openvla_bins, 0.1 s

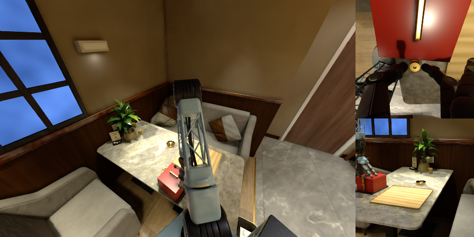R 57 502 930, -1 84 55, 58 -44 68, 34, tips 0 -30 176, 30 124 157, 0 27 178, -30 125 157. Base. Camera 1090, 0 -84 -55

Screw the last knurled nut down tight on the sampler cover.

128 128 128 128 96 107 42 128 129 128 128 128 128 128 127 128 128 128 128 128 128 128
